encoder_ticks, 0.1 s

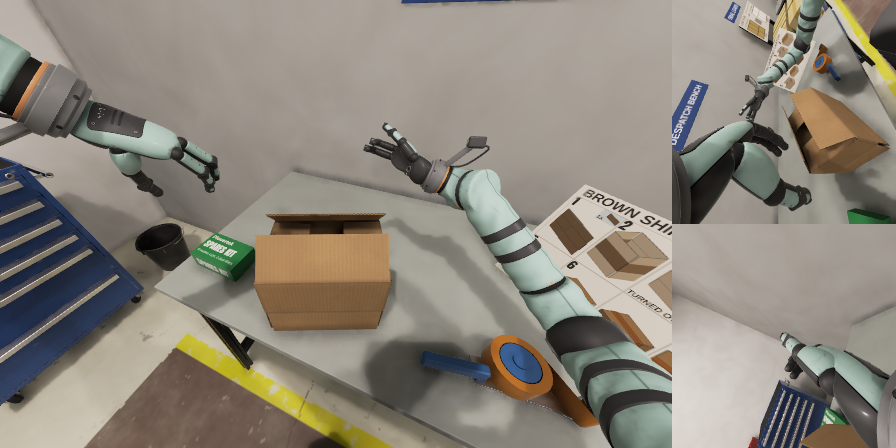R joints 52 39 -17 94 131 -42 69, 568 -66 398, -25 89 37, 93 32 -16, 0, tips 54 80 67, 19 67 88, 4 71 94. L joints 76 82 -22 118 139 -97 9, 427 218 399, 33 9 -94, -26 97 0, 54, tips 12 -6 104, 18 -73 105, 3 -73 105. Torso joints 233. Base. Head 0 33. Camera 159 6 565, 75 0 -66, 0 -100 0
2644,2492,1855,3113,3534,1573,2830,0,54,80,67,19,67,88,4,71,94,2914,2986,1795,3387,3625,946,2155,54,12,-6,104,18,-73,105,3,-73,105,233,0,0,2048,2049,2422

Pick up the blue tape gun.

2645,2493,1853,3113,3533,1574,2833,0,54,80,67,19,68,89,4,71,94,2912,2987,1796,3386,3625,947,2153,54,13,-6,104,18,-73,105,3,-74,105,233,-22,-35,2044,2050,2422
